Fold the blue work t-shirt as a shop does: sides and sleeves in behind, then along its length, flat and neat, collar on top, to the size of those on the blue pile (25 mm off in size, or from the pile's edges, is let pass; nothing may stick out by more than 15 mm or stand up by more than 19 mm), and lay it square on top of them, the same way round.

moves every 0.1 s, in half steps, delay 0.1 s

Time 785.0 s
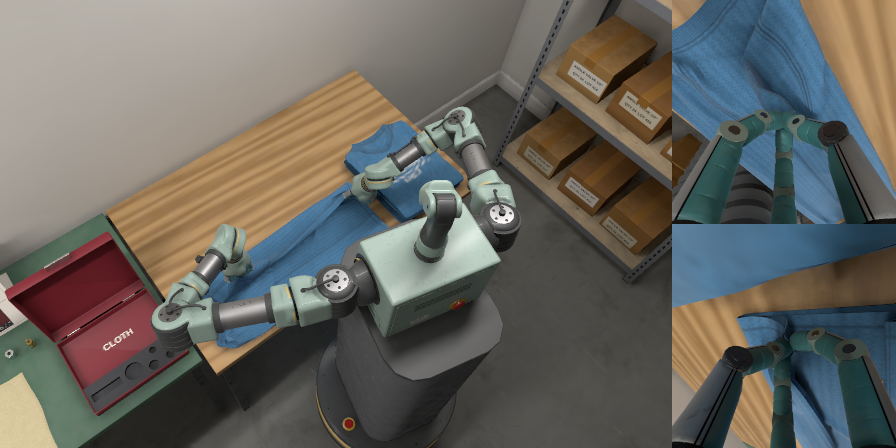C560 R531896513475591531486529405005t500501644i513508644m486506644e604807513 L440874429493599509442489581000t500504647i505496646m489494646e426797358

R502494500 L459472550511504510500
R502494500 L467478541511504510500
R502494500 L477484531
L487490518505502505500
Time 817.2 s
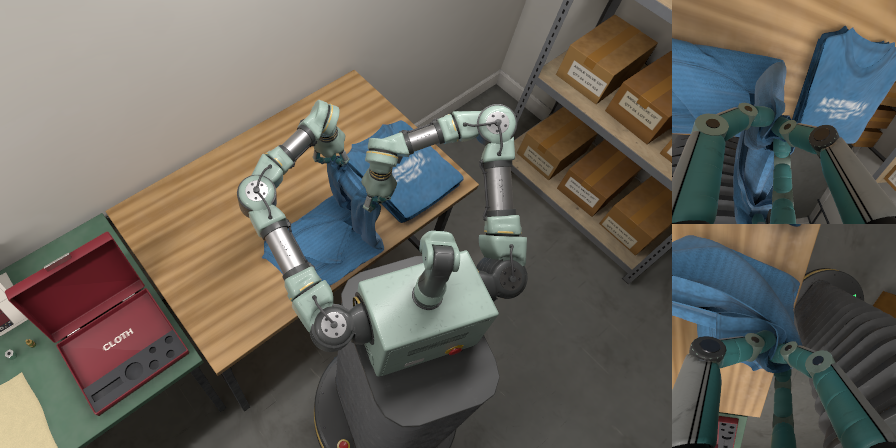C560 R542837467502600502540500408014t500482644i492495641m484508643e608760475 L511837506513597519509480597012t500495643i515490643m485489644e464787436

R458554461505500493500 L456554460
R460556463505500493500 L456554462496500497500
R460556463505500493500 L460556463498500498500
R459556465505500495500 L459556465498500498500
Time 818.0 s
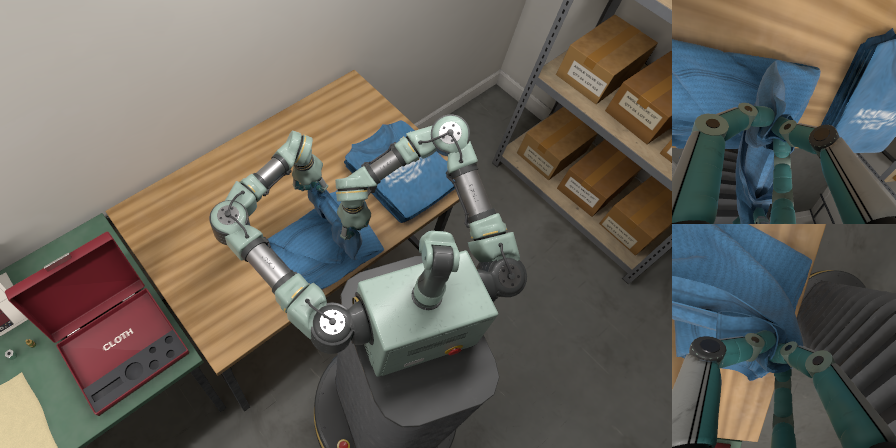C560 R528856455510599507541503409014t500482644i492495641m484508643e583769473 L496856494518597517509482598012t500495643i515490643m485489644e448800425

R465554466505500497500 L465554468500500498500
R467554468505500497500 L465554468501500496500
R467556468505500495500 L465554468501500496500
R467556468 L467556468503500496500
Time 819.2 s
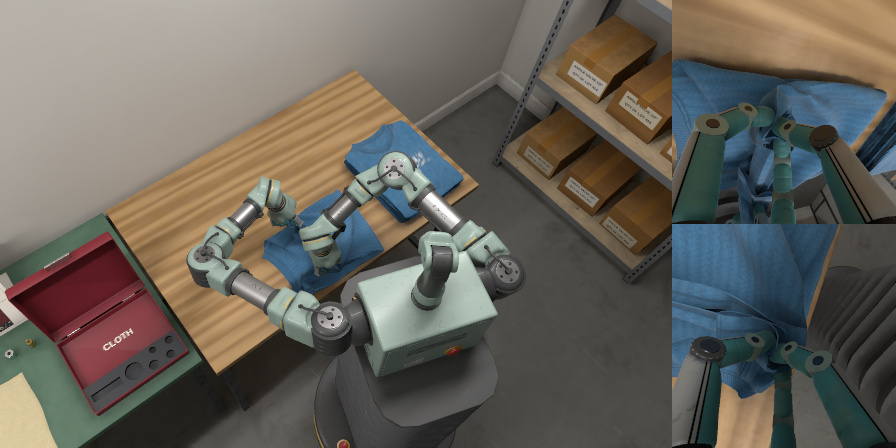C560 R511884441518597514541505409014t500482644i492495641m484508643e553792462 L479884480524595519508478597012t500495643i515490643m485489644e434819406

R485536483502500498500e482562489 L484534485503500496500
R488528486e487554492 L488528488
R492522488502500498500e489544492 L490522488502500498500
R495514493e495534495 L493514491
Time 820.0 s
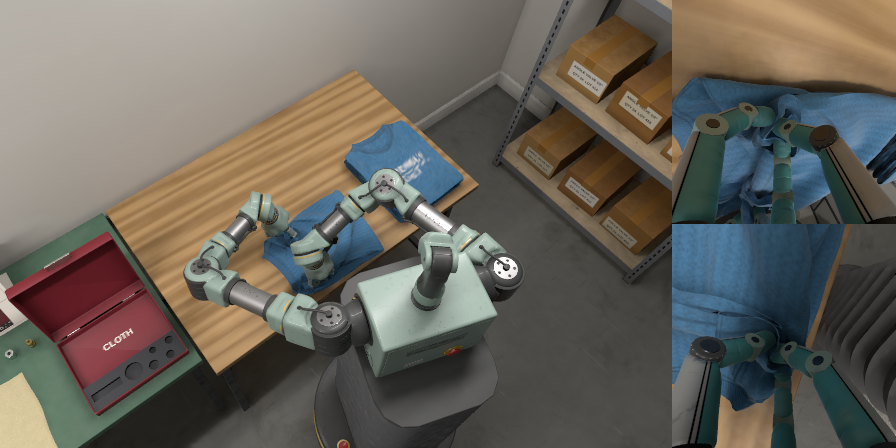C560 R506894437520597516541507409014t500482644i492495641m484508643e550807460 L474894476527594521507476597012t500495643i515490643m485489644e432824400

hold
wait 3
L504496501
R504498501 L506496503
R506498501 L508496503
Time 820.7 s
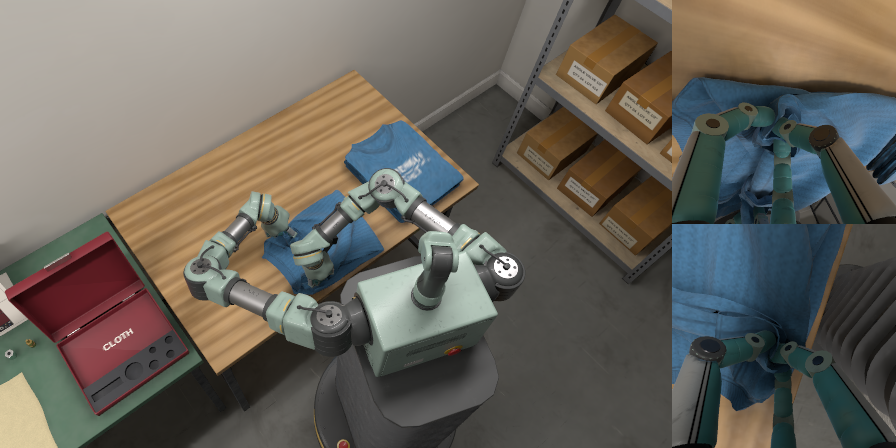C560 R506894437520597516541507409014t500482644i492495641m484508643e549807460 L474894476527594521507476597012t500495644i515490643m485489644e432824400

L506496503
hold
R502496498
hold
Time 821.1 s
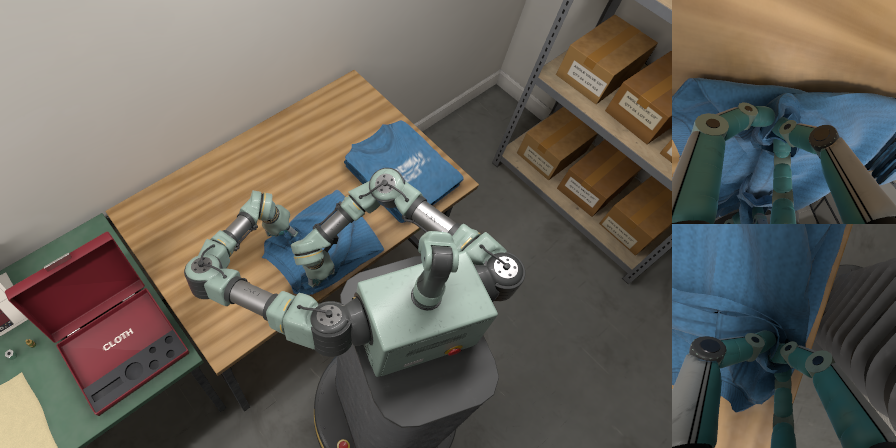C560 R507895438520597516541507409014t500482644i492495641m484508643e550807460 L475894477527594521507476597012t500495644i515490643m485489644e432824401

hold
R504494499 L504494499
R508488501 L508488501
R513480506498500502500 L513478506500500502500
R518470511 L518468511
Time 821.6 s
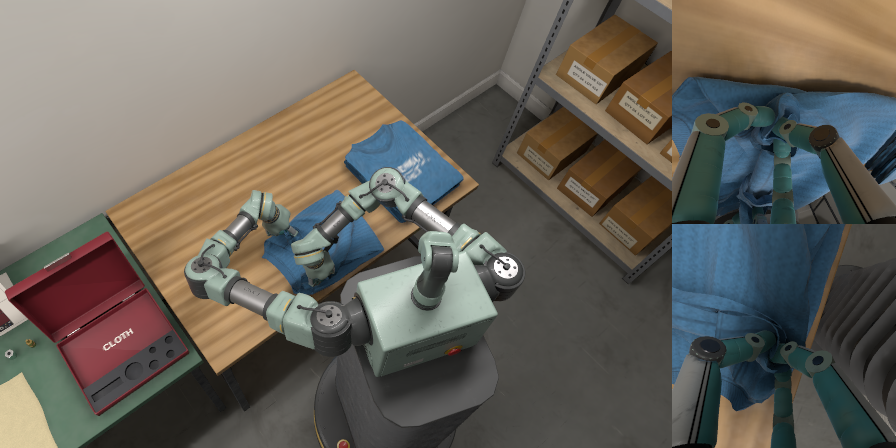C560 R507894438520597516541507409014t500482644i492495641m484508643e550807460 L475894477527594521507476597012t500495644i515490643m485489644e432824401

R526458516497500504500 L526456516499500504500
R531448521497500504500 L531446521499500506500
R538436529497500506500 L540436527497500506500
R545428532495500505500 L545428532497500508500
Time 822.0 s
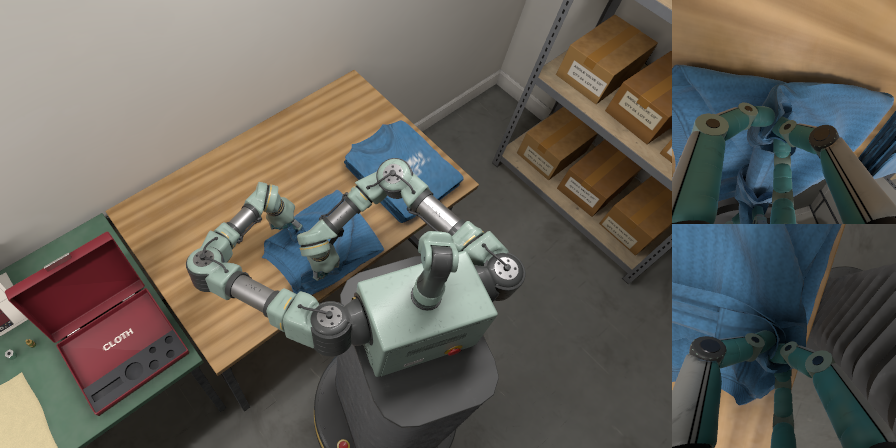C560 R510888440519597515541506409014t500482644i492495641m484508643e554802464 L478888479525595521507477597012t500495644i515490643m485489644e433821405

R552422539495500507500 L551422537497500508500
R556418542493500507500 L554418541497500508500
R559420544493500507500 L558420542499500508500
R559424544493500507500 L561422545499500508500
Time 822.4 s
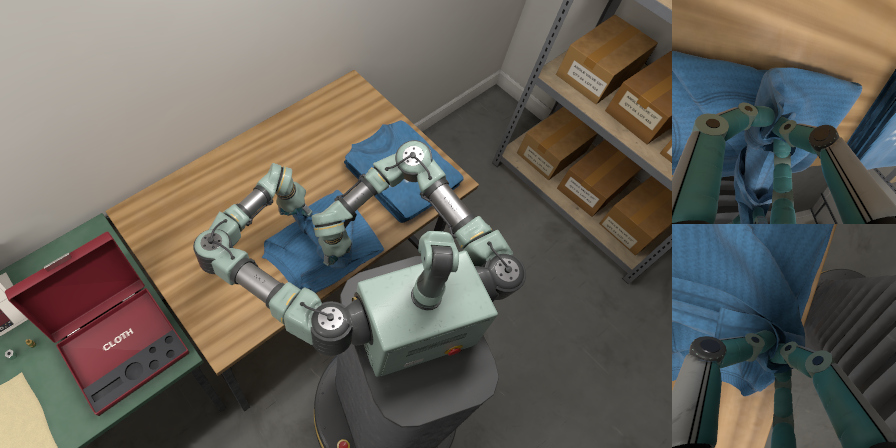C560 R519875447514598512541505409014t500482644i492495641m484508643e566793472 L487875486521596519508479597012t500495644i515490643m485489644e438814414

R561430545495500507500 L561430545499500508500
R561436547495500507500 L561434545499500508500
R563440547495500507500 L563440545499498508500
R563442547493500507500 L563442547
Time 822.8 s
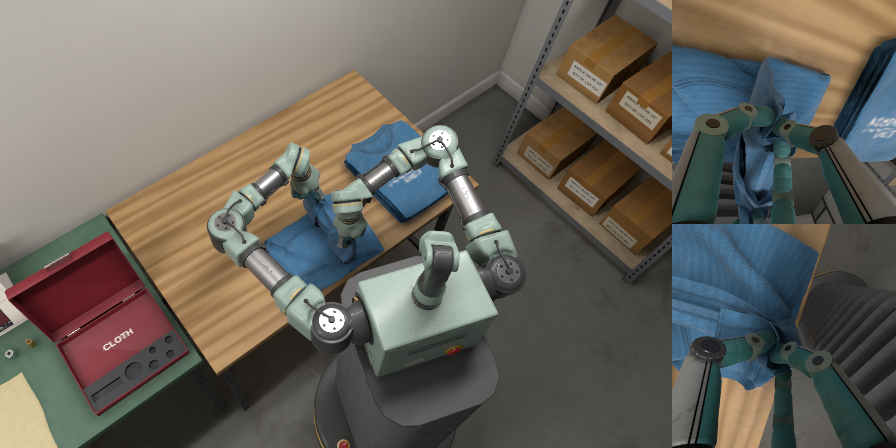C560 R528863455510599508541503409014t500482644i492495640m484508643e581785478 L496863494517597518509480598012t500495644i515490643m485489644e446806424

R565446547493500507500 L565444549501498506500
R565446549492500509500 L565446549501500506500
R567450550492500509500 L567448550503500509500
R566454552494500509500 L567454550503500509500
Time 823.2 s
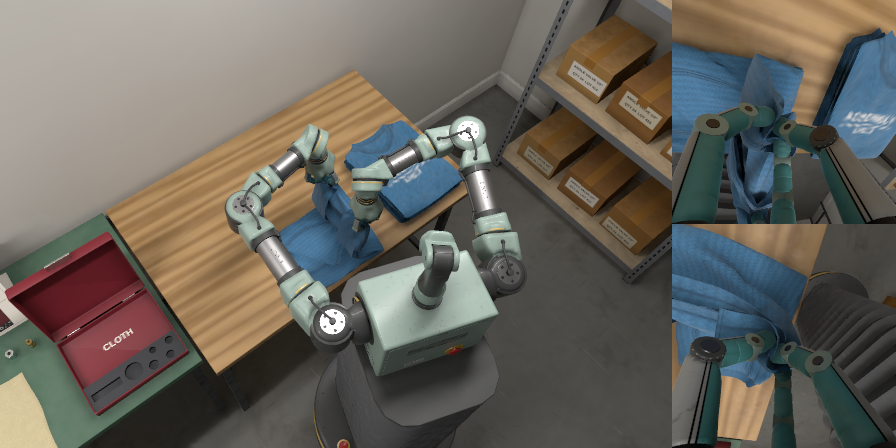C560 R538855463505600504541501409014t500482644i492495640m484508643e598780482 L506855503513597518509481598012t500495644i515490643m485489644e457799433

R567460550495500507500 L567458550
R565466549495500505500 L565466549501500506500
R563474549 L563474547501498504500
R563484549498500502500 L563484547501498504500
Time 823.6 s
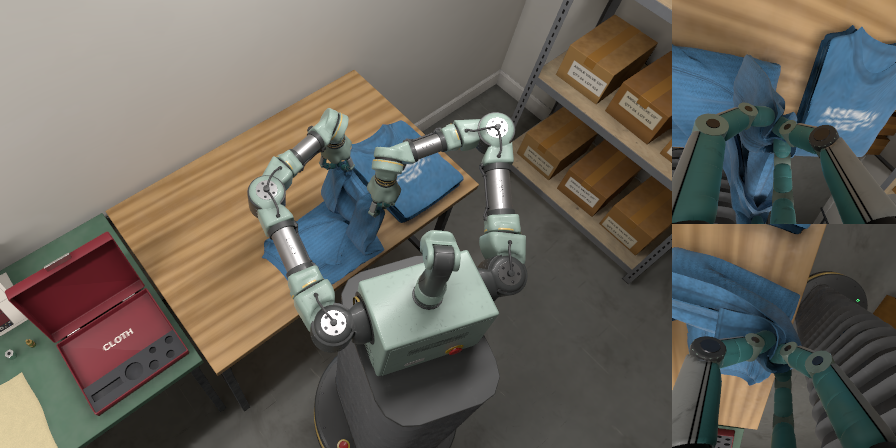C560 R549848472501600501541500409014t500482644i492495640m484508643e615778483 L517848512509598519510481598012t500495644i515490643m485489644e470794441

R563498549 L561496545503498505500
R561508549 L559506544
R558520544 L554516541
R552526541 L551522537502500502500
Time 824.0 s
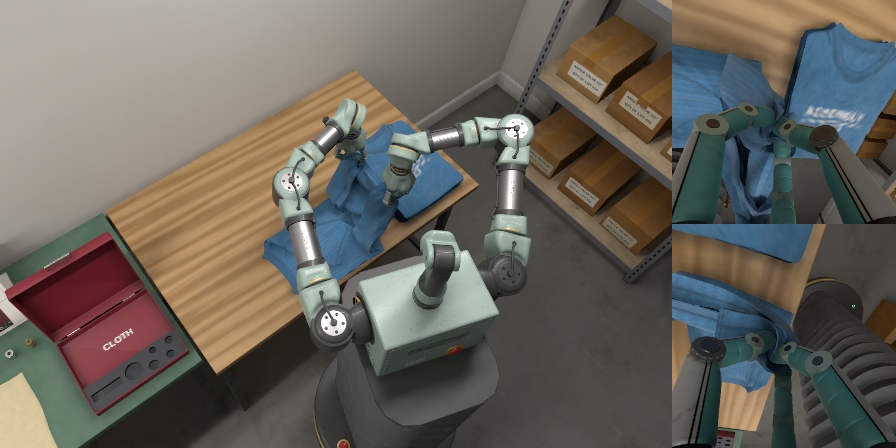C560 R559848481500600500541500409014t500482643i492495640m484508643e627778482 L527848520507598519510480598012t500495644i515490643m485489644e485792447

R545532534 L543526532
R538530529 L536526526
R531528523 L527524521
R525522518 L520520513502500500500
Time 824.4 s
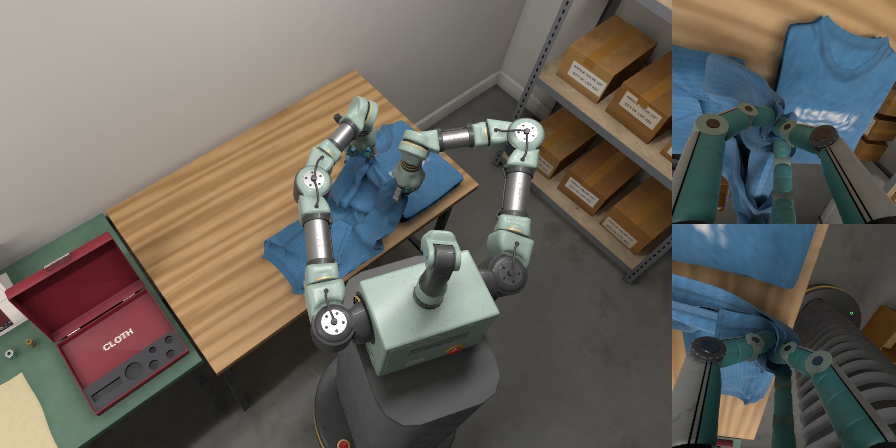C560 R567854487500600500541500409014t500482643i492495640m484508643e635781482 L535853526506598519510480598012t500495644i515490643m485489644e498796451

R516516511 L515514509
R511510506 L510510504
hold
hold
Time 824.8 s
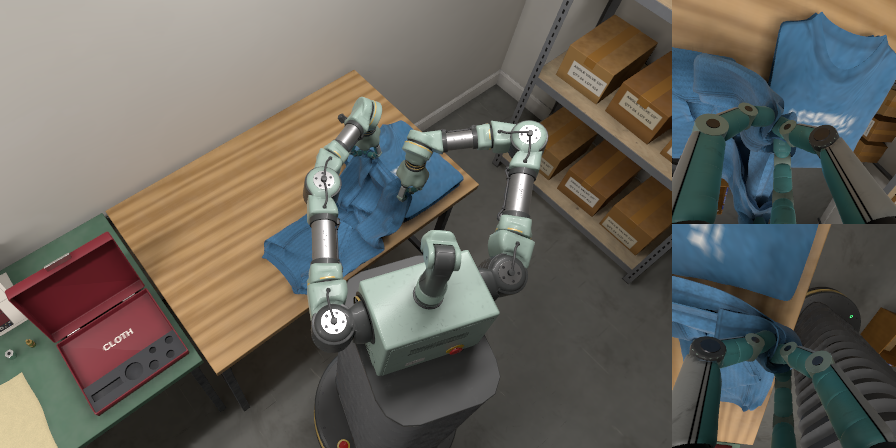C560 R570857490500600500541500409014t500482643i492495640m484508643e638784481 L537856528506598520510480597012t500495644i515490643m485489644e504798452

hold
R498498498
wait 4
R497496495 L495498493
L495498491
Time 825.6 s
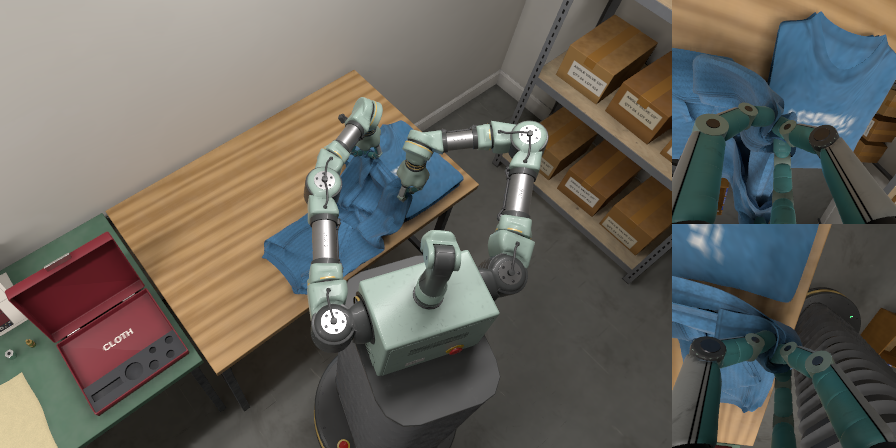C560 R570857490500600500541500409014t500482643i492495640m484508643e638784482 L537856529506598520510480597012t500495644i515490643m485489644e505798452

R495496495
R497498495
hold
hold
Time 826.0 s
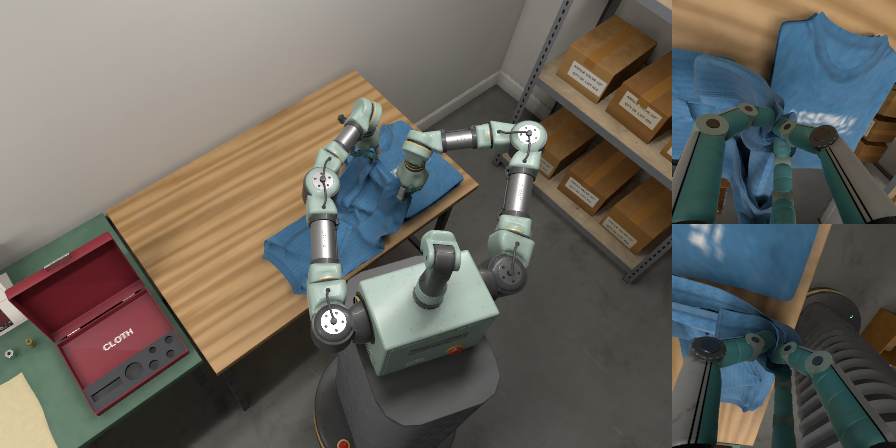C560 R570857490500600500541500409014t500482643i492495640m484508643e638784482 L537856528506598520510479597012t500495644i515490643m485489644e504798452

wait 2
R500494498 L501494496
R500490498 L504490501502500498500
R504482501 L510484504505500497500
R506476503 L517476509509500495500
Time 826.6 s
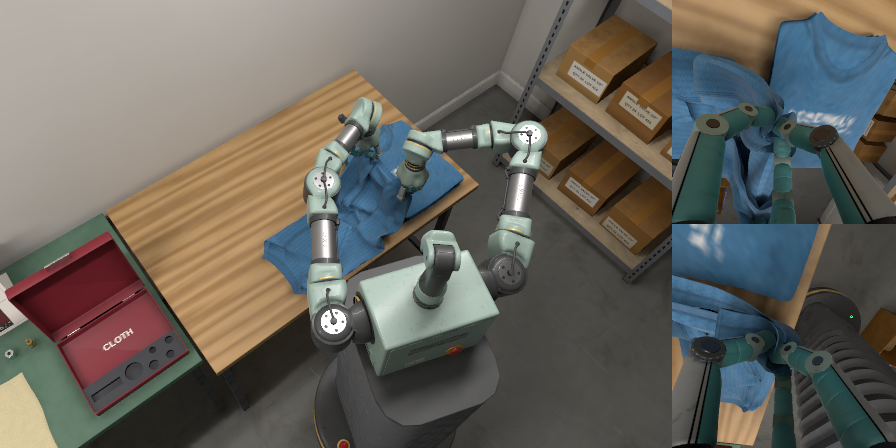C560 R570857490500600500541500409014t500482643i492495640m484508643e638784482 L538855529506598520510479597012t500495644i515490643m485489644e504798452

R509470506 L524470514511500494500
R511464506 L529466519513500494500
R511462506 L531464519513500494500
R513462506 L531464519515500494500
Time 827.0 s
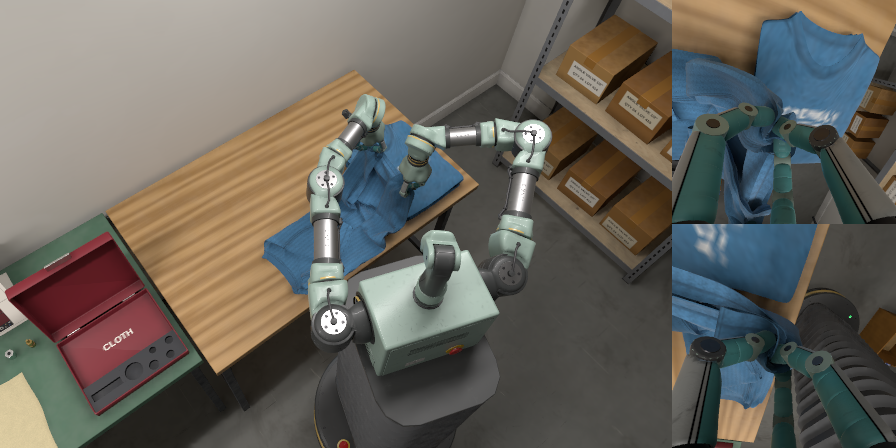C560 R571852491500600500541500409014t500482643i492495640m484508643e640782480 L542851532509596526509473596012t500495644i515490643m485489644e506797452

R511464506 L530466517513500494500
R509468506 L524470516513500494500
R506476503 L516476511509500493500
R504482501 L511482506507500495500i474516481
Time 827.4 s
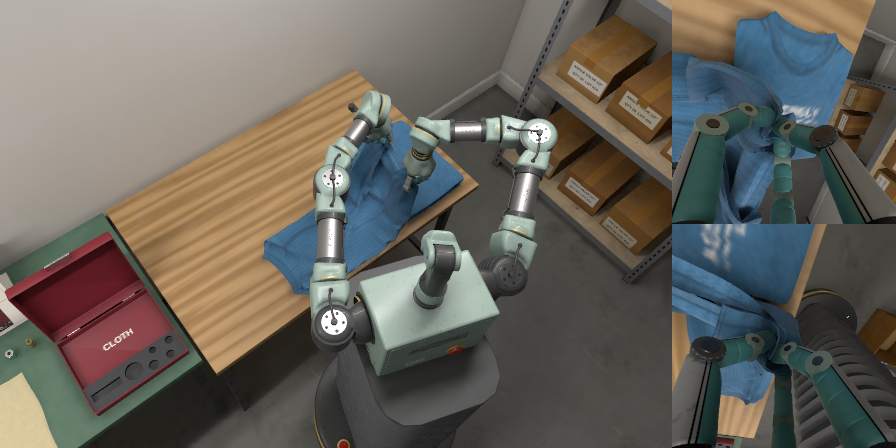C560 R574847493500600500541500409014t500482643i492495640m484508643e641779479 L547846536512594533508466594012t500495644i515490643m485489644e510795452

hold
R500494498
hold
hold
hold
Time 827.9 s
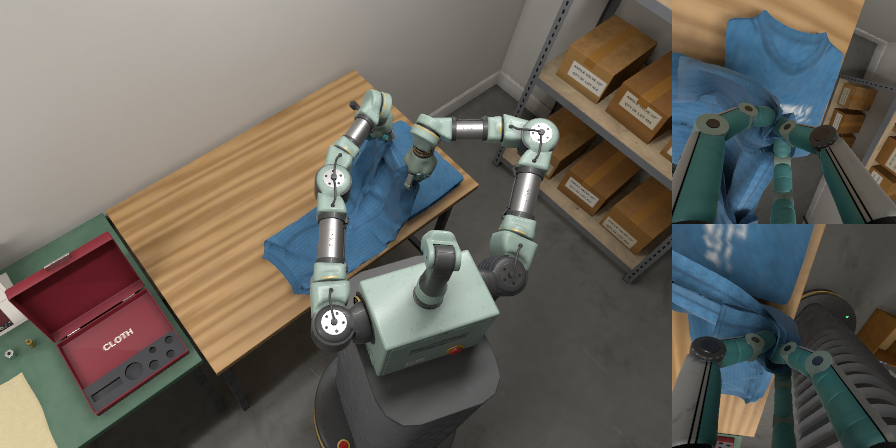C560 R574845493500600500541500409014t500482643i491495640m484508643e642777478 L548845537514593535508464593012t500495644i515490643m485489644e511795452

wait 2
R497500495 L493496491
R493502493 L488494486
R490506488 L477488478498500500500
R483510483502500498500 L467484468496502499500
R475514478 L452480458494500499500
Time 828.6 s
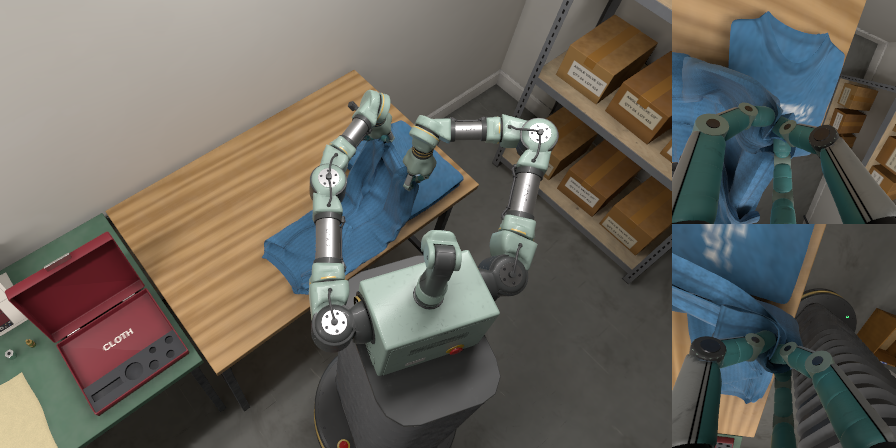C560 R573846493500600500541500409014t500482643i491495640m484508643e641778479 L547844536514593535508464593012t500495644i515490643m485489644e508795452

R468514470503500496500 L443478450492502499500
R459510465503500494500 L434478444490500498500
R452504458505500495500 L429478439488502498500
R445496452505500495500 L427480437488502498500
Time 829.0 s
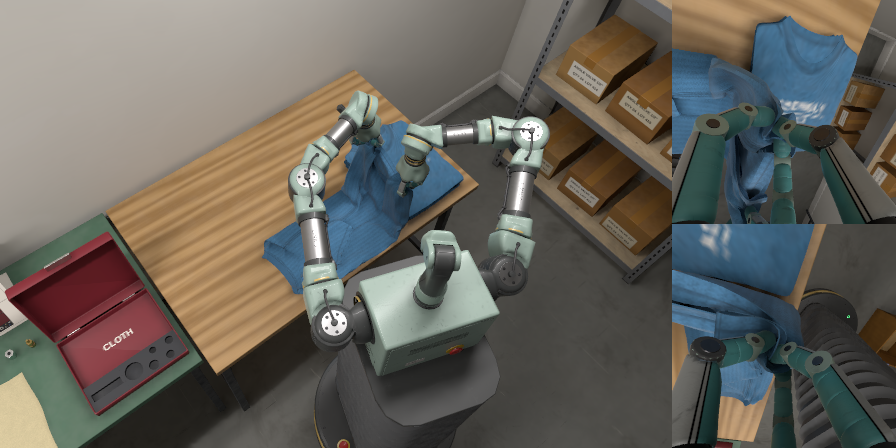C560 R568849488503600502541500409014t500482643i491495640m484508643e637778480 L537841528514594530508468595012t500495644i515490643m485489644e495792450

R442492448505500495500 L427484437488502498500
R438490445505500495500 L427488437488502498500
R436492445505500493500 L427492439488500498500
R434498444505500493500 L427498439490500496500
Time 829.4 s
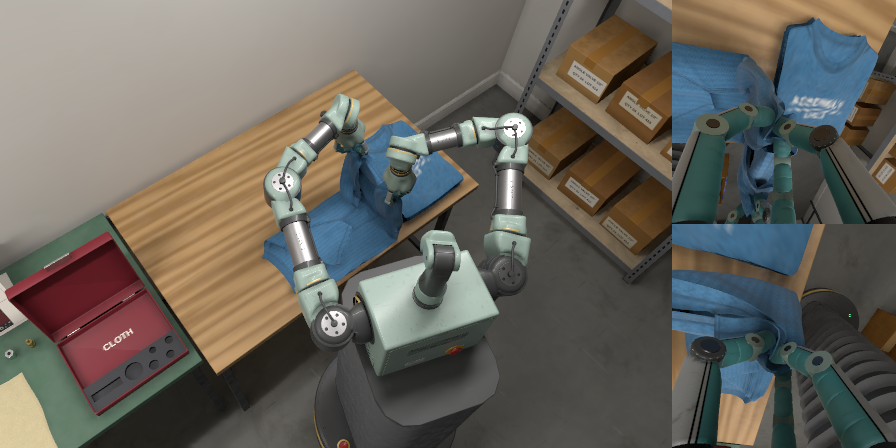C560 R559848480506600505541502409014t500482643i491495640m484508643e626777482 L525839518516596524509474596012t500495644i515490643m485489644e480789445

R436504445505500493500 L427504439490500496500
R436510447505500493500 L427512439493502495500
R440512447505500495500 L427516439492502497500
R442514450505500495500 L433520442494502497500e432526460
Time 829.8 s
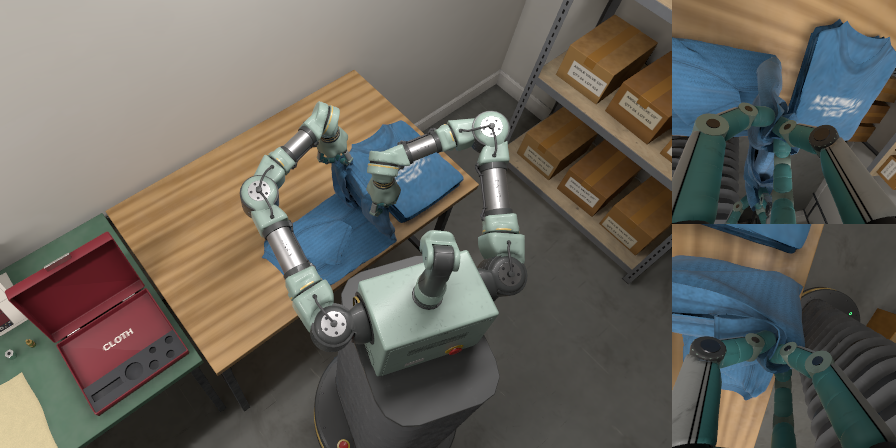C560 R548849471510599508541503409014t500482643i491495640m484508643e611775482 L513840508518596520508479597012t500495644i515490643m485489644e467789438

R447516453 L438522447494500497500
R456518460503500496500 L449522455
R465518470 L459520465
R477514478502500498500 L472514475
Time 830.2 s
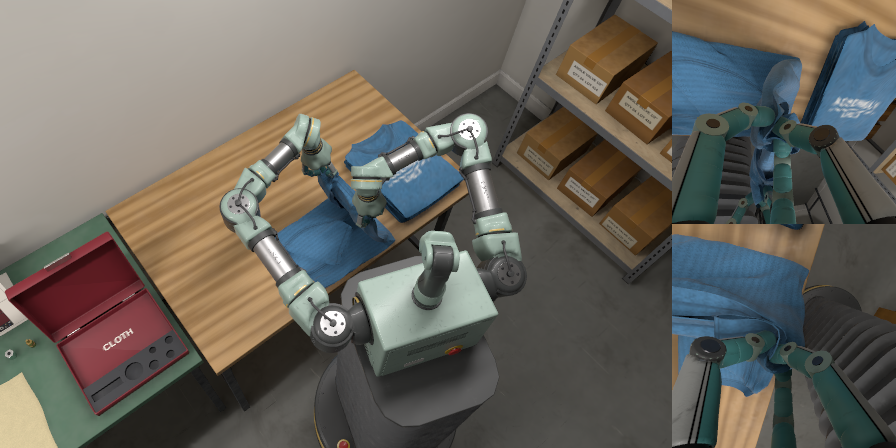C560 R539852464513599510541504409014t500483643i491495640m484508643e597776481 L503844500520597517508481598012t500495644i515490643m485489644e455793431

R486508486 L483510483498502500500
R495502491
L499500494
hold
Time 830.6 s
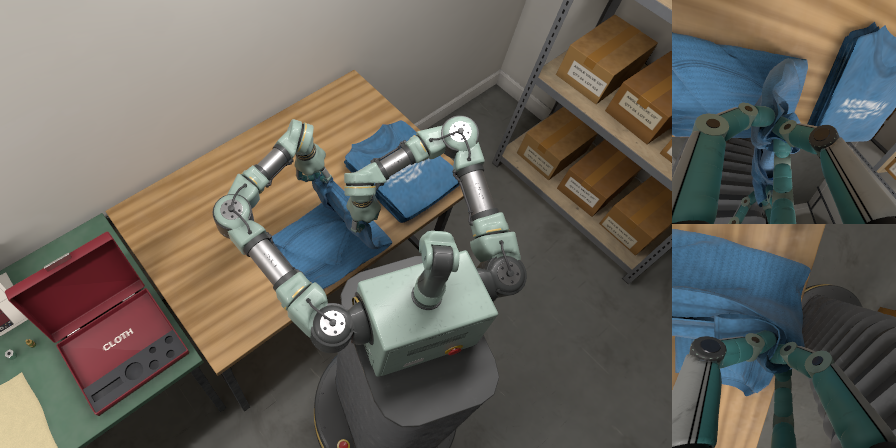C560 R536854462513599511541504409014t500483643i491495640m484508643e592778480 L500846497520597516509482598012t500495644i515490643m485489644e451795428

R502498498
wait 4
R506498499 L506496501
hold
L506498501
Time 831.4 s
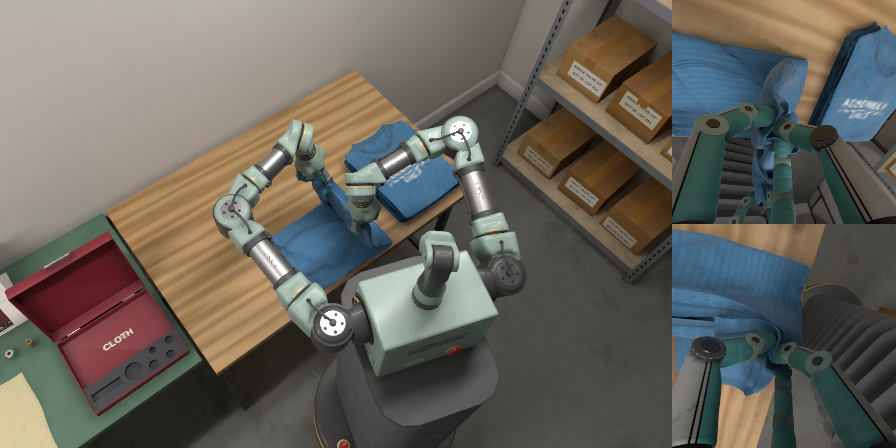C560 R537854462513599511541504409014t500483643i491495640m484508643e592778480 L500846497520597516509482598012t500495644i515490643m485489644e451795428

hold
hold
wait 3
R499498496 L499498496
R495500493500502498500 L495500491
